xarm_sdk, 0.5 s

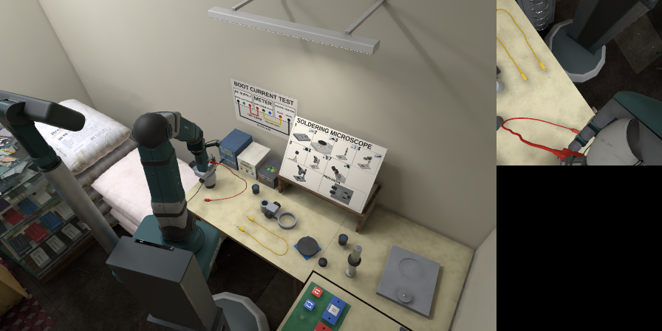R 459 53 1159, 72 -8 -68, -67 17 -73, 1, tips 16 35 124, 16 57 126, 7 45 62. Base. Camera -416 -466 2156, 64 26 -72, 28 -96 -9
arm.set_servo_cartesian([459.1, 52.7, 1158.7, -133.3, 3.8, -100.1])
arm.set_gripper_position(8)
arm.move_thumb(15.5, 34.9, 124.5)
arm.move_index(16.1, 57.0, 125.9)
arm.move_middle(6.7, 44.8, 62.4)
base.move(0.0, 0.0, 0.0)

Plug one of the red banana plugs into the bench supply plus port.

arm.set_servo_cartesian([467.9, 38.1, 1117.2, -134.1, 3.4, -101.7])
arm.set_gripper_position(0)
arm.move_thumb(16.7, 44.7, 121.2)
arm.move_index(17.5, 47.9, 122.9)
arm.move_middle(6.6, 44.8, 62.4)
base.move(-0.1, 0.0, 0.0)
